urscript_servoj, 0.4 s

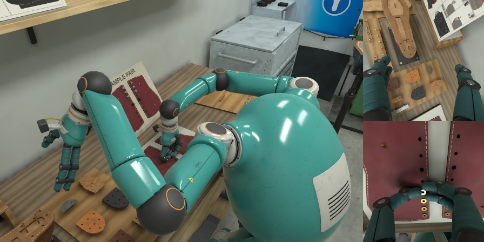R joints 119 3 -76 82 -92 89 -4, 329 210 844, 0 0 -100, 31 -95 0, 3, tips 0 -12 130, 12 6 129, -12 9 131. L joints 117 146 -62 119 -94 104 -6, 244 625 1129, 20 54 -82, 98 -7 19, 126, tips 0 75 145, 12 -74 147, -12 -74 147. Torso joints 391. Base. Camera -338 676 1611, 64 -50 -58, -62 -79 0
servoj([2.0729, 0.0515, -1.3191, 1.4338, -1.5997, 1.5470, -0.0700]) # right
rq_move(250) # right
set_thumb([0.000, -0.012, 0.130]) # right
set_index([0.012, 0.006, 0.129]) # right
set_middle([-0.012, 0.009, 0.131]) # right
servoj([2.0430, 2.5564, -1.0815, 2.0763, -1.6372, 1.8199, -0.0966]) # left
rq_move(0) # left
set_thumb([0.000, 0.075, 0.145]) # left
set_index([0.012, -0.074, 0.147]) # left
set_middle([-0.012, -0.074, 0.147]) # left
set_torso([0.391])
set_base([0.000, 0.000, 0.0000])

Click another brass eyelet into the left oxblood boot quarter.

servoj([2.0715, 0.0512, -1.3202, 1.4336, -1.6007, 1.5459, -0.0701]) # right
rq_move(236) # right
set_thumb([0.000, -0.016, 0.130]) # right
set_index([0.012, 0.010, 0.129]) # right
set_middle([-0.012, 0.014, 0.131]) # right
set_base([0.000, 0.000, 0.0002])
